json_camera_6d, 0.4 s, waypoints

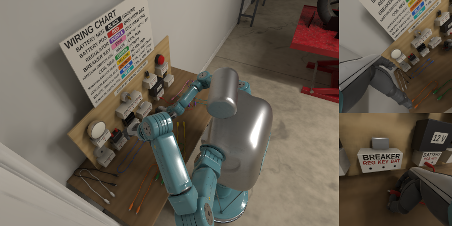R -92 37 1413, -48 70 53, -38 -71 60, 14, tips 17 27 107, 18 67 108, 6 44 74. L -105 109 748, 6 62 78, 87 35 -35, 96, tips 15 12 123, 21 -106 124, 4 -106 125. Base. Camera 1927, -6 -62 -78
{"right": {"position": [-0.092, 0.037, 1.413], "rotation": [-0.792, -0.082, -0.605, -0.382, -0.707, 0.596], "gripper": 0.014, "thumb": [0.017, 0.027, 0.107], "index": [0.018, 0.067, 0.108], "middle": [0.006, 0.044, 0.074]}, "left": {"position": [-0.105, 0.109, 0.748], "rotation": [0.493, -0.700, 0.517, 0.868, 0.351, -0.352], "gripper": 0.096, "thumb": [0.015, 0.012, 0.123], "index": [0.021, -0.106, 0.124], "middle": [0.004, -0.106, 0.125]}, "base": [0.000, 0.000, 0.000]}

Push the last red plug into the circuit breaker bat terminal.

{"right": {"position": [-0.091, 0.045, 1.423], "rotation": [-0.792, -0.082, -0.604, -0.381, -0.706, 0.596], "gripper": 0.014, "thumb": [0.017, 0.027, 0.107], "index": [0.017, 0.067, 0.108], "middle": [0.006, 0.044, 0.074]}, "left": {"position": [-0.105, 0.109, 0.748], "rotation": [0.493, -0.700, 0.517, 0.868, 0.351, -0.352], "gripper": 0.096, "thumb": [0.015, 0.012, 0.123], "index": [0.021, -0.106, 0.124], "middle": [0.004, -0.106, 0.125]}, "base": [0.000, 0.000, 0.001]}
